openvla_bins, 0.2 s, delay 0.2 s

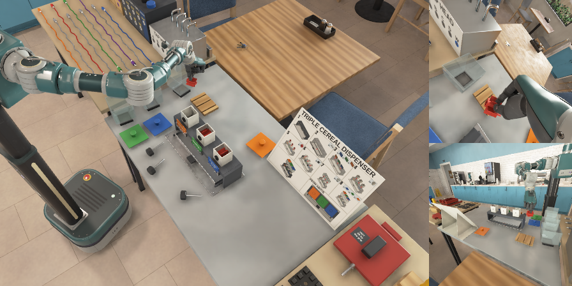R -103 -308 1565, -8 69 72, 53 -58 62, 0, tips 15 36 125, 17 50 125, 6 44 69, -10 41 61, -21 40 55. Base. Camera 1320, 0 -58 -82

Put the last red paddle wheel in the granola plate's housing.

127 146 109 134 107 95 0 128 128 128 128 128 128 128 128 128 128 128 128 128 128 128 128 128 128
